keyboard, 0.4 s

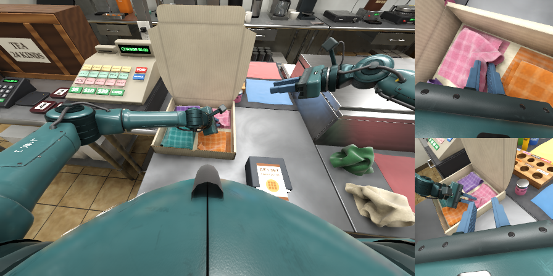R 233 263 424, -73 48 49, 55 0 83, 30. L 45 469 456, 43 69 58, 23 53 -81, 14. Base. Head 0 52. Camera 497, 0 79 62, 100 0 0

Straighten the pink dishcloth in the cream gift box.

L> f1 x7
